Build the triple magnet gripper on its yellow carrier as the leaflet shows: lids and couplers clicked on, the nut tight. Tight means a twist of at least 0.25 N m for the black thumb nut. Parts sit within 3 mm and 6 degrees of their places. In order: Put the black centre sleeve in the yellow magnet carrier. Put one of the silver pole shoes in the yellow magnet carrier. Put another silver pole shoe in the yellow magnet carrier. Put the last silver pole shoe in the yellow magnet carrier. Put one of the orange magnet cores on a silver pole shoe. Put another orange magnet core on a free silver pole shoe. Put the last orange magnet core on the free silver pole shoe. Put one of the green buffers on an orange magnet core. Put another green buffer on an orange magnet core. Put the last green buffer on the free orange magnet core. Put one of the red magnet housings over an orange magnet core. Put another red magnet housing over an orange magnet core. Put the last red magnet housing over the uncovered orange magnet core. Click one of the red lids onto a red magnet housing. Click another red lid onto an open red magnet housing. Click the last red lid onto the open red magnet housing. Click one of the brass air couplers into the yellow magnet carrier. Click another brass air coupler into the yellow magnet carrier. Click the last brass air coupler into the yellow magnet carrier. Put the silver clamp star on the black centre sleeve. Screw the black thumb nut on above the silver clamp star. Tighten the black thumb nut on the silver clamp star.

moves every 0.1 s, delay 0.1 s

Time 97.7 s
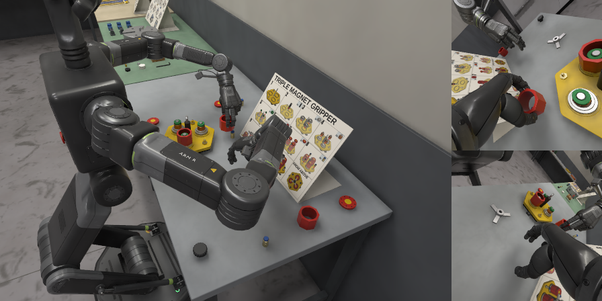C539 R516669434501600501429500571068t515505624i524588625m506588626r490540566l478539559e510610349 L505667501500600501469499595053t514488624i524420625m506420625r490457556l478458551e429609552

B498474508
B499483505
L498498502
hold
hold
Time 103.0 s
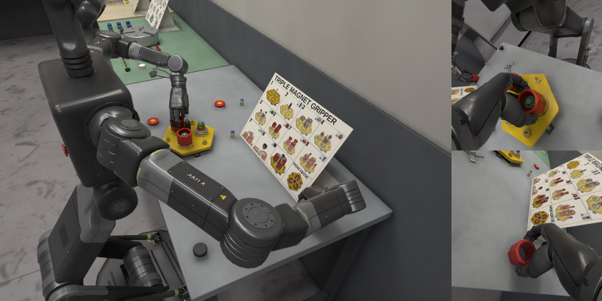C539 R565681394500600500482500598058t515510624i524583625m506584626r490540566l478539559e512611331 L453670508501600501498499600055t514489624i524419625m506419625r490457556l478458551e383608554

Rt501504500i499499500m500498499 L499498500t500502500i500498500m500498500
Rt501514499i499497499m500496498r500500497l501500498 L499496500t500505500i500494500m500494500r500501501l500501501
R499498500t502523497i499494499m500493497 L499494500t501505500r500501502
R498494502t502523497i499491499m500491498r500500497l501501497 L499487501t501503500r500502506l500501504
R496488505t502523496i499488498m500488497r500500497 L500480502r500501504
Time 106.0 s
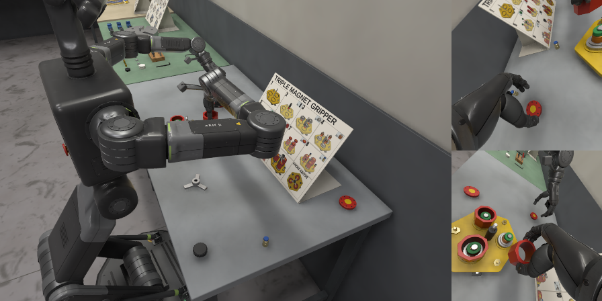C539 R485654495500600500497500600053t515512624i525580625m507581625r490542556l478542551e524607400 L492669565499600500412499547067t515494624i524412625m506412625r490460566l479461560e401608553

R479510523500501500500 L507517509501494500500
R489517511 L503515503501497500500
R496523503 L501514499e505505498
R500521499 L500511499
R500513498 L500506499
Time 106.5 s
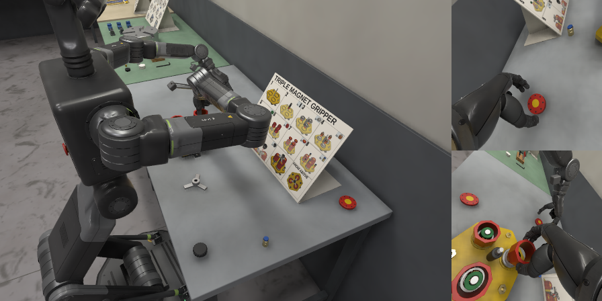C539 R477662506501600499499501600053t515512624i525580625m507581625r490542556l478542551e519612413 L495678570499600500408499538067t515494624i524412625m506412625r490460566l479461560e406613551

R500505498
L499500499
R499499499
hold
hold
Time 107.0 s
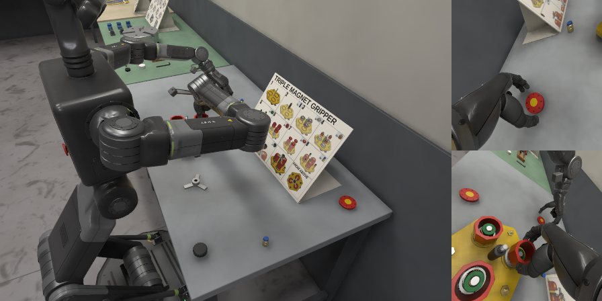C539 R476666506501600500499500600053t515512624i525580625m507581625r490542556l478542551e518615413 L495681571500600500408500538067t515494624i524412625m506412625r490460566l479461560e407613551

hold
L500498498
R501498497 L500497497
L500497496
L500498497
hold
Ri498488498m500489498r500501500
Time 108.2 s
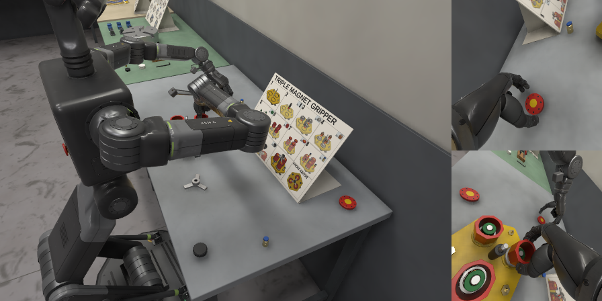C539 R476667505501600500499500600053t515512624i524580625m507581625r490543556l478542551e518615412 L496681570500600500408499539067t515494624i524412625m506412625r490460566l479461560e407613551

R498504498 L500507498
R499503499 L500509498
R499504499 L499508499
R500504499 L499507499
R500504499 L499504499
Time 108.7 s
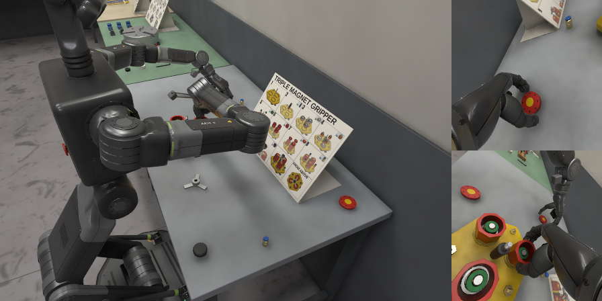C539 R476670505501600500499500600053t515512624i524579625m507581625r490543556l478542551e518616412 L496685570500600500408499539067t515494624i524412625m506412625r490460566l479461560e408616550

L500501498
hold
L500499499
hold
Rt502520497i498491499m500491498 Lt500499500i500502500m500502500
Rt501508500i499496500m500496500 Lt500493500i500507500m500507500
R500499498t500499500i500501500m500501500 Lt500488500i500512500m500512500
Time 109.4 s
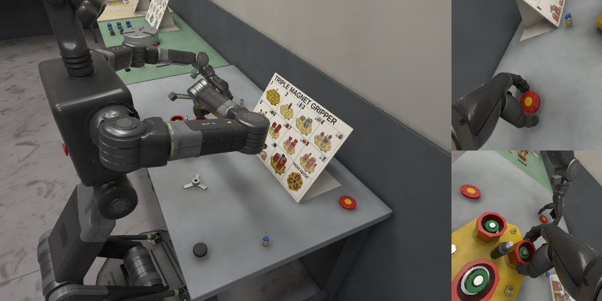C539 R476670505501600500499500600053t515512624i524579625m507580625r490543556l478542551e518616412 L496686570500600500408499538067t515494624i524413625m506412625r490460566l479461560e408617550

Rt500499500 Lt500489500i500512500m500512500
R500499498t500499500i500502500m500502500 Lt500490500i500511500m500511500
Rt500498500i500502500m500502500 Lt500495499i499501499m500502499l500500499
R499498499t500496500i500505500m500504500 Lt501486498i499504499m500504498r500500497l500500498
R499494499t500495500i500507500m500506500r500500503l500499501 Lt502477496i498507499m500507497l501500497
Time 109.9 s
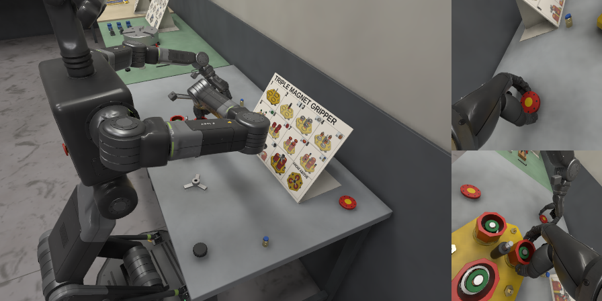C539 R476670505501600500499500600058t515509624i524582625m507583626r490543556l478542551e518616412 L496686570500600500408500539050t515488625i524423626m506423626r490460566l479461560e408617550

R499489499r500499504l501498505 Li499509499m500509498r500500497
R500479493t500498500r500496505l500498504 L500496499t501478496i499513498m500512497r500500497l501499497
R502469486r500498506l501498504 L500494498m500513497r500500497
R504465473500501500500r500500504l501498503 L499489496500501500500r500500497l500500498
R505464461r500501503l501499503e515478471 L498484493500502500500r500500497l500500498
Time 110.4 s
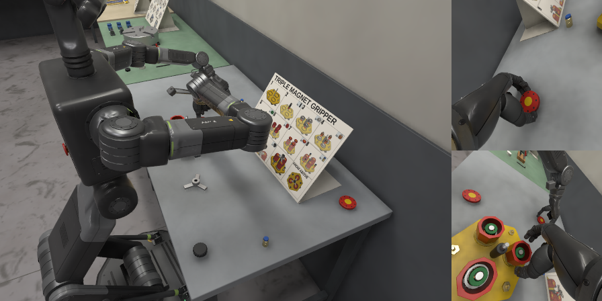C539 R476663503501600500499500600069t515505624i524589625m507589626r490540562l478539555e520612410 L496686570500600500408500539048t515485624i524423625m506422625r490460561l479460555e408616550

R508469452500502500500r500500502e516479461 L497479488500505500500
R510473448 L495478483500508500500r500499497l500499498
R512477447499502500500l500501501 L494477479500510500500
R514479447499503500500r500500501 L493478476500512500500
R515482447499503500500l500501501 L493480474500513500500r499499499l500499499e494490503
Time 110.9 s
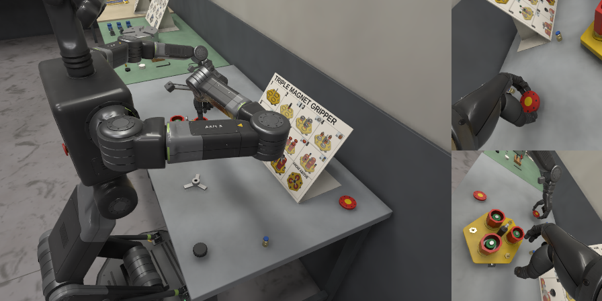C539 R481647480501600500502500600069t515504624i524589625m507589626r490540565l479538558e527603390 L494677564500600500412499548048t515485624i524423625m506422625r491459557l479460552e404612552

R518484447500503501500 L493482475500513500500e496489503
R521485447500504501500 L493482474499513500500e496492502
R524486448499505500500 L492483474499513500500t502477496i498511498r500499499l500499499
R526487450499505500500 L493483474500513500500
R529488452499506500500e478492434 L493485474500513500500
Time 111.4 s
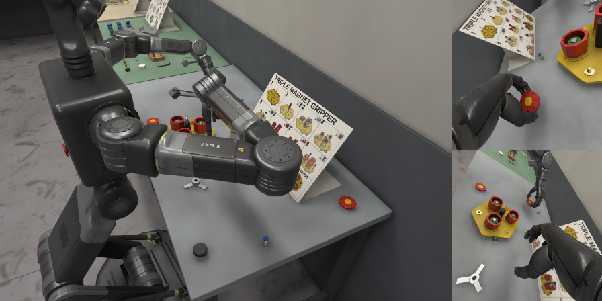C539 R490639453501600501509499600069t515504624i524589625m507589626r490541566l479539559e526599358 L490668551500600500426500567048t515485624i524423625m506422625r490458556l478458551e400607553

R532489453499507500500e472492439 L493486474500513500500
R535490455499508500500 L492488474500512501500
R538491459500508500500 L493487475500512500500
R541494463500509500500 L493489475499513500500
R544495466500510500500 L493488475499513500500
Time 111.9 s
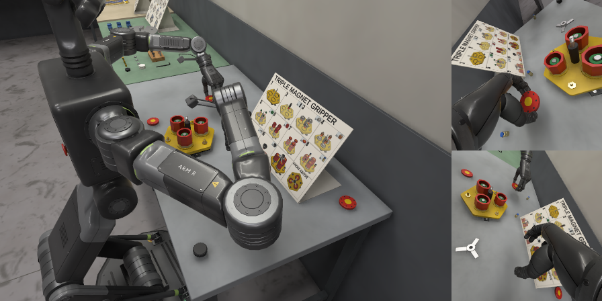C539 R508634430501600500521500598069t515504624i524589625m507589626r490541566l479539559e511596328 L487661538500600501443499582048t515485624i524423625m506422625r490458556l478458551e400605554

R547497469499511500500 L493489475500513500500
R549499473499511500500 L492491475500513500500
R552501477500511500500 L492491475500513500500
R553503482500511500500 L492492475499512500500
R554505486500512500500 L493492475499512501500
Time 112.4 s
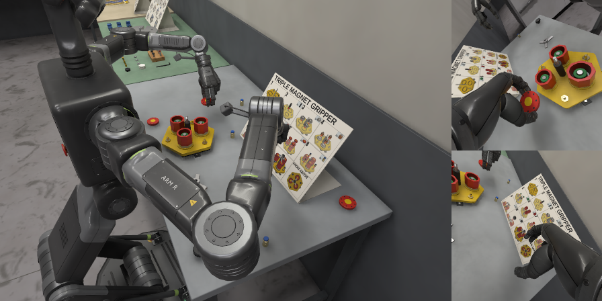C539 R532633414500600500539500592069t515504624i524589625m507589626r490541566l479539559e501597317 L483656525501600501464499593048t515485624i524423625m506422625r490458556l478458551e401604553

R554507490500512499500 L493493476500513501500
R555510492499513499500 L493494476500513500500e509496499
R553512495499512499500e515501515 L493496477500512500500
R553513498500512499500 L493497479500511500500
R553515500500512499500 L494499481499510500500
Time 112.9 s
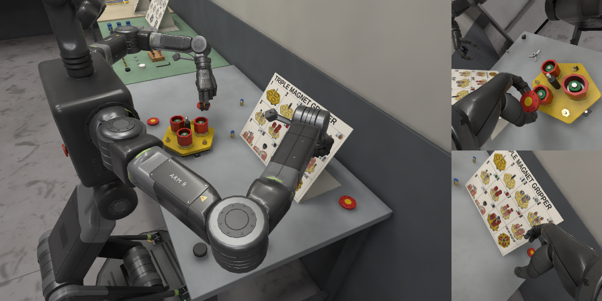C539 R561638408499600499558501581069t515504624i524589625m507589626r490541566l479539559e506598322 L480654512500600501485499599048t515485624i524423625m506422625r490458556l478458551e405603553

R551520502500512499500 L495503485499508500500
R550524504500512499500 L496508489500506500500
R547527506500511499500 L497512493500503500500
R544532507500510499500 L497514496
R539537507500510498500 L498514499500501500500
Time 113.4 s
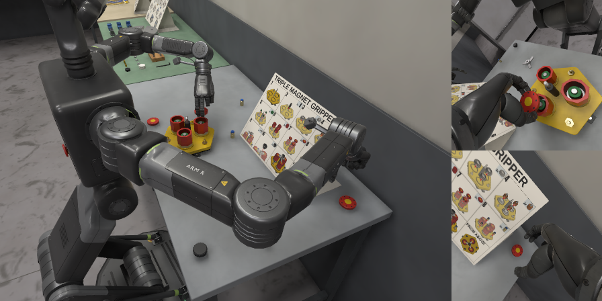C539 R588650409499600500574501568069t515504624i524589625m507589626r490541566l479539559e516602336 L478657505500600500498500600048t515485624i524423625m506422625r490458556l478458551e408605552

R531543507500508498500 L498510500
R522546506500505499500e510516528 L499506500
R513543504500503499500 L499502500
R505536502
R500526502 L498499500
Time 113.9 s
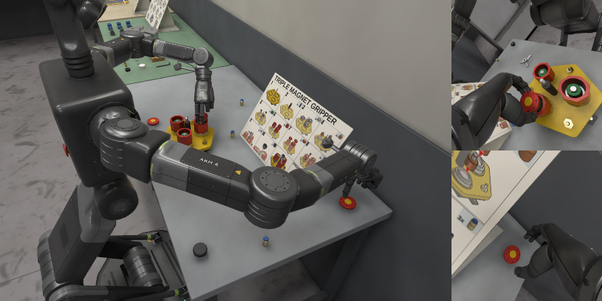C539 R604671411499600500581501558069t515504624i524589625m507589626r490541566l479539559e522610350 L478662504500600500499500600048t515485624i524423625m506422625r490458556l478458551e408607552

R498516502 Lt501477495i500511498r500499500
R498507501
hold
hold
hold
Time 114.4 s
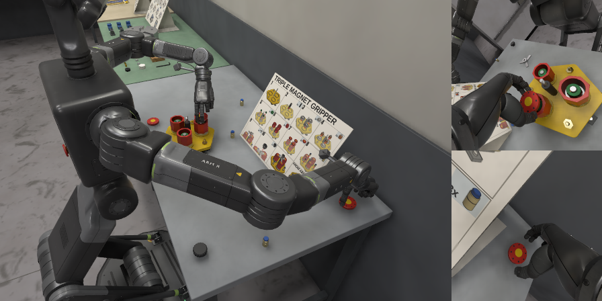C539 R604680411500600500581500558069t515504624i524589625m507589626r490541566l479539559e522614352 L478662504500600500499500600048t515485624i525423625m507422625r490457556l478458551e408607552

hold
hold
R498498502 L498499501
L498500502
hold
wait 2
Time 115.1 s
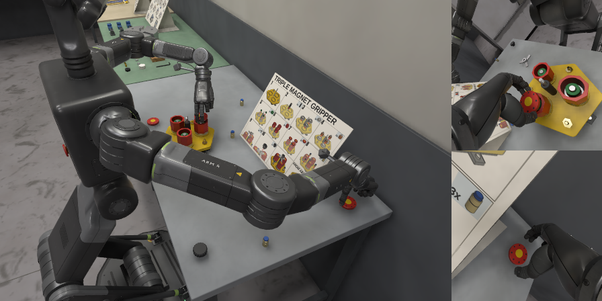C539 R604680412500600500581500558069t515504624i524589625m507589626r490541566l479539559e522613352 L478662505500600500499500600048t515485624i525423625m507422625r490457556l478458551e408608552

hold
R498501500 L499499500500499500500
R498503500 L499500500
R498504501 L498501500
R499504501 L498501500500499499500
R499504501
R499503500 L499500501t502477496i498511499m499512497
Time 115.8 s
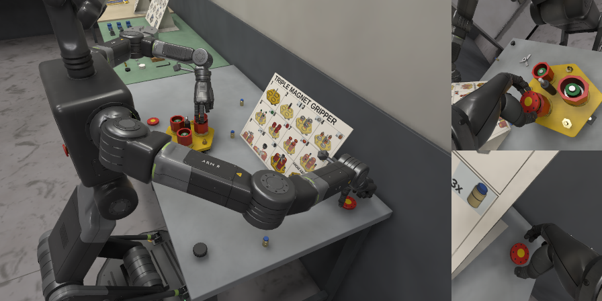C539 R604682412500600500581500558069t515504624i524589625m507589626r490541566l479539559e522614353 L478663505500600500498500600048t515485624i525423625m507422625r490457556l478458551e407608552

R498503500 L498500501
R499504500 L498501501500499500500
R499505500 L499501500
R499504500 L499501500
R499503500 L499502500
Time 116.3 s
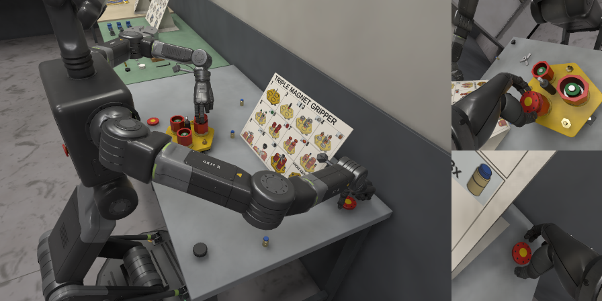C539 R604685412500600500581500558069t515504624i524589625m507589626r490541566l479539559e522616354 L477664505500600500496500600048t515485624i524423626m506422625r490457556l478458551e407608552

R499502500 L498503500
L498504500
L499504500e501498500
L499505500
L499505500
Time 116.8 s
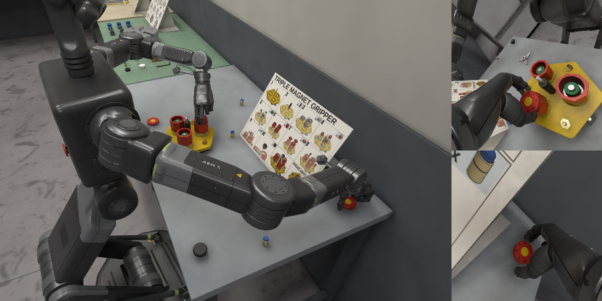C539 R604686412500600500581500558069t515504624i524589625m507589626r490541566l479539559e522617354 L477665505500600500497500600048t515485624i524423626m506423625r490457556l478458551e407609552

L499507501
L499508501
L499499500500500500500i499510498m500510499
L499499501
hold
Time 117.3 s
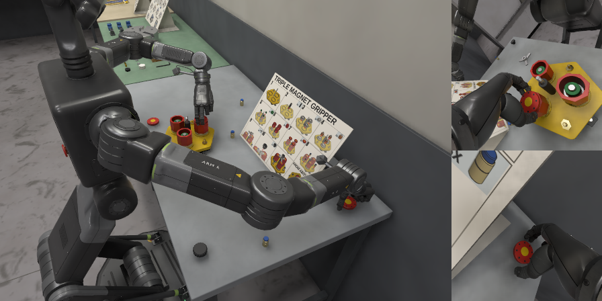C539 R604686412500600500581500558069t515504624i524589625m507589626r490541566l479539559e522617355 L477665505501600499497501600048t516486624i524424626m506423624r490457556l478458551e407609552

L499499501501500500500
hold
hold
Rt500502500i500498500m500498500 Lt501480497i499509499m500510498
Rt500507500i500492500m500493500 Lt500492499i499504499m500504499
Rt500512500i500488500m500488500 Lt500501500i500499500m500499500
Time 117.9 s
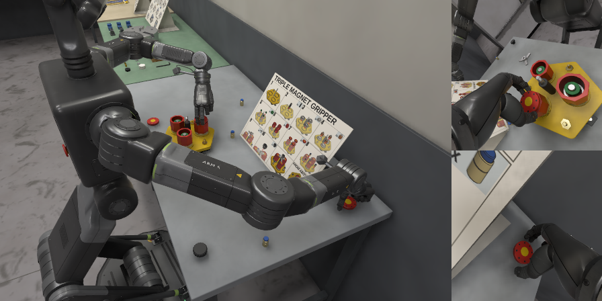C539 R604686412500600500581500558069t515505624i524589625m507588626r490541566l479539559e522617354 L477665505501600500497500600048t516485624i524423626m506422625r490457556l478458551e407609552

Rt500512500i500488500m500488500 L499498500t500501500i500499500
Rt500511500i500488500m500488500 L499498500t500502500i500499500m500498500
Rt500502500i499499500m500499499 Lt500502500i500498500m500498500
Rt501511499i499496499m500496498r500500498l500500498 L499497500t500504500i500495500m500496500
R499498500t502521497i498493499m499493497r500500497l501500497 L499495500t500508500i500490500m500491500r500501502l500501501
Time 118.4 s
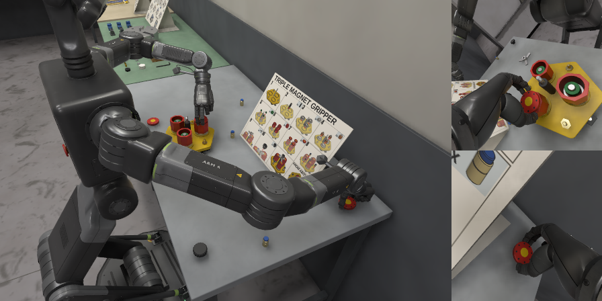C539 R604686412500600500581500558049t515512625i525577626m507577626r490541566l479539559e522617354 L477665505501600500497500600053t516488624i525421626m506420625r490457556l478458551e407608552

R499493500t502522496i499491498m499491497 L498490500i499492500r500502506l501502505
R499486500t502523495i499488498m500488497r500500497l501501497 L497485501m500495500r500501504l500502504
R498473499t501522496i499487498r500500497 L492479503t499501500r500503504l501502506
R496461499l500500498 L487476505r500502504
R492452500500498500500r500500497l500500498 L481476508l501501504
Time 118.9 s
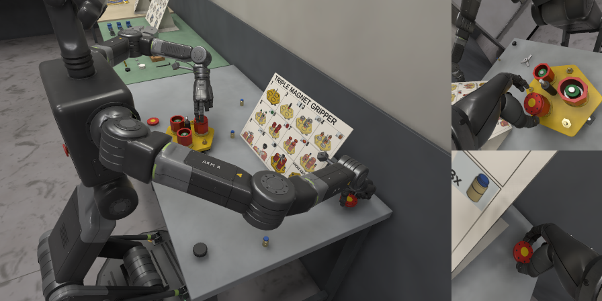C539 R604683412500600500581500558048t515515624i524578625m506577625r490540562l479540556e522614352 L477661505501600500497500600070t516496624i524411626m506411626r490459561l478460555e405606553

R487448500500497500500 L474480511500501501500
R481447499500495500500t501523496r500501497l500501498 L470486514r500499502l500500501e472491504
R476447499500494500500 L467491516500501500500e468492503
R469451499500492500500 L466496516500501500500
R463455499500490501500r500501498l500501499e488484476 L465500516
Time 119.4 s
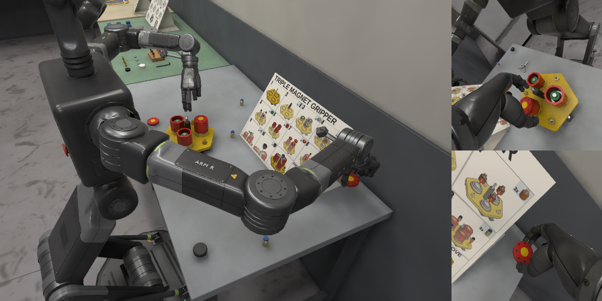C539 R597656411501600500578499563048t515514624i524577625m507577625r490541558l479541552e520605342 L464651512501600500498500600070t515495624i524411626m506411626r490460565l479461559e392602555

R458461500500488501500e487485476 L466503515500501501500
R454465502500487501500 L467506515
R450471503500486501500i499488498r499501499 L467509514500501500500
R449474504500485501500 L468509514500501500500
R447480505500484501500 L468511514
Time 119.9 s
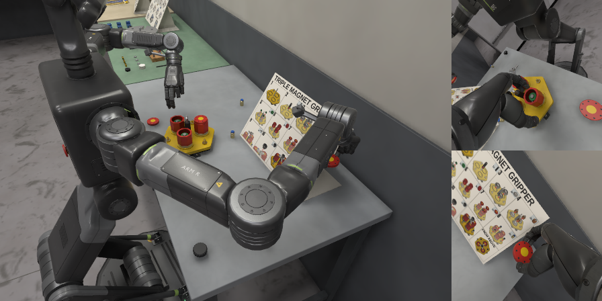C539 R575637412501600500563499578048t515514624i524577625m507577625r490542556l478542551e513598330 L447653520500600500499500600070t515495624i524411626m506411626r490460566l479461559e374602554

R445484508500483501500 L468513514500502501500
R445488510500483501500 L469515514
R445491513500483501500 L471517513
R445494515500482501500 L473519513
R446497517500482501500 L475521513501501500500
